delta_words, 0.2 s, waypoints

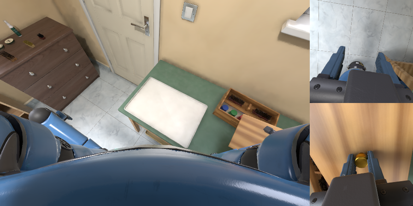R 596 627 82, 30 95 8, -52 23 -82, 27. L -550 700 223, -25 95 17, 57 0 82, 66. Base. Camera 817, 0 89 46, 100 0 0

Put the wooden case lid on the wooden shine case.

R right 26 down 9 away 45 tipaway 1 cw 1 tipleft 3 close 27 L right 0 B500500500
